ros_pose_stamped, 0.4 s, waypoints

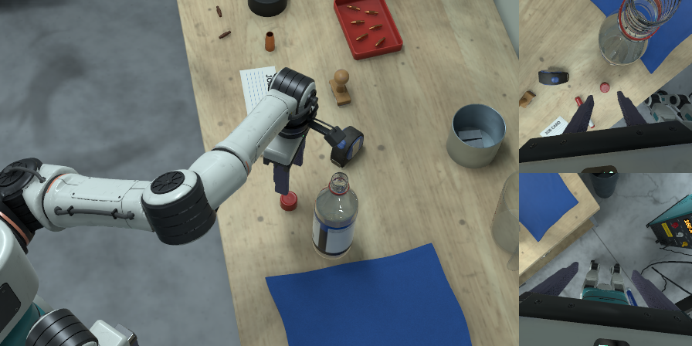R 370 41 1232, 0 0 -100, 0 -100 0, 128. L 314 590 1018, 0 -1 -100, 18 -98 1, 56. Camera 734 -86 2396, -29 41 -87, 83 56 -2
right_pose: {position: {x: 0.3702, y: 0.0414, z: 1.2322}, orientation: {x: -1.000, y: 0.000, z: 0.000, w: 0.000}}
right_gripper: {position: 0.1280}
left_pose: {position: {x: 0.3137, y: 0.5899, z: 1.0181}, orientation: {x: 0.996, y: 0.090, z: 0.000, w: 0.004}}
left_gripper: {position: 0.0564}

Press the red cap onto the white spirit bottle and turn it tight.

right_pose: {position: {x: 0.3703, y: 0.0415, z: 1.2322}, orientation: {x: -1.000, y: 0.000, z: 0.000, w: 0.000}}
left_pose: {position: {x: 0.3142, y: 0.5900, z: 0.9611}, orientation: {x: 0.996, y: 0.087, z: 0.003, w: 0.002}}
